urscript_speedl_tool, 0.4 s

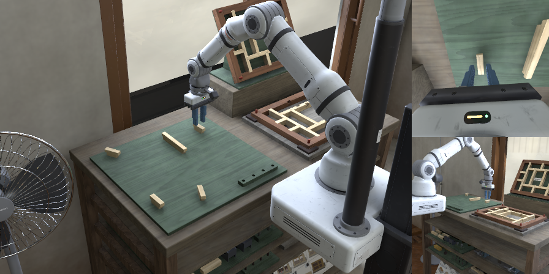R -13 936 1561, 0 100 0, -74 0 -68, 26. Camera 996, 1 54 84, 100 -1 0

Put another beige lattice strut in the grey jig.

speedl(in_tool([0.000, 0.001, 0.010, 0.00, 0.00, 0.00]), a=5)
rq_move(194)
